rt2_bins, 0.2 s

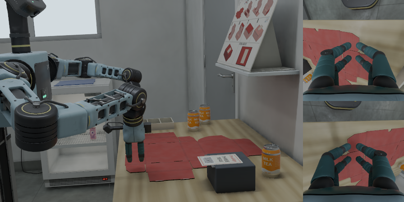R 421 -163 61, 0 38 -93, 1 93 38, 10, tips 19 -13 131, 19 13 131, -19 13 131, -19 -13 131. L 421 210 59, 0 -38 -93, 0 93 -38, 9, tips 19 13 131, 19 -13 131, -19 -13 131, -19 13 131. Base. Camera 429 -1242 433, 5 98 -18, 100 -6 -5

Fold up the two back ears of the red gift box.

0 128 128 110 128 128 128 233 128 128 128 128 128 128 128 128 128 128 128 128 128 127 111 128 128 128 233 128 128 128 128 128 128 128 128 128 128 128 128 128 128 128
